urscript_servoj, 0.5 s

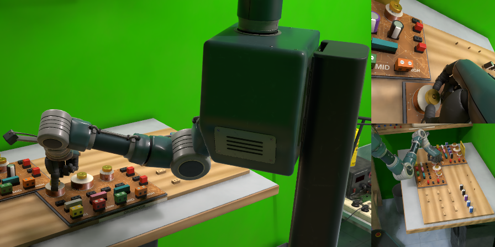R joints 29 11 -34 89 -14 -108 86, 560 -138 41, 0 0 -100, 44 -90 0, 14, tips 17 24 106, 18 63 108, 6 43 74, -10 40 66, -22 39 60. Torso joints 786. Base. Camera -150 931 705, 31 -88 -36, -94 -35 4
servoj([0.5011, 0.1883, -0.5850, 1.5563, -0.2499, -1.8929, 1.4928])
rq_move(217)
set_thumb([0.017, 0.024, 0.106])
set_index([0.018, 0.063, 0.108])
set_middle([0.006, 0.043, 0.074])
set_ring([-0.010, 0.040, 0.066])
set_little([-0.022, 0.039, 0.060])
set_torso([0.786])
set_base([0.000, 0.000, 0.0000])

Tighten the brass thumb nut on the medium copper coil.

servoj([0.4927, 0.2079, -0.5971, 1.5788, -0.2330, -1.8601, 1.4507])
rq_move(255)
set_thumb([0.019, 0.046, 0.099])
set_index([0.021, 0.045, 0.098])
set_middle([0.007, 0.043, 0.068])
set_ring([-0.010, 0.040, 0.060])
set_little([-0.020, 0.039, 0.055])
set_base([0.000, 0.000, 0.0002])
